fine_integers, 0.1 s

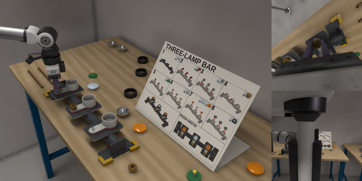R 563 189 82, 0 -1 -100, 35 94 0, 26. Base. Camera 233 -810 711, 50 68 -54, 80 -59 -1
56276,18904,8174,5600,30883,-83,2630,0,0,0

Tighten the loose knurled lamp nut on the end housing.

56271,18904,8187,5835,30842,-82,4030,-7,-7,-2
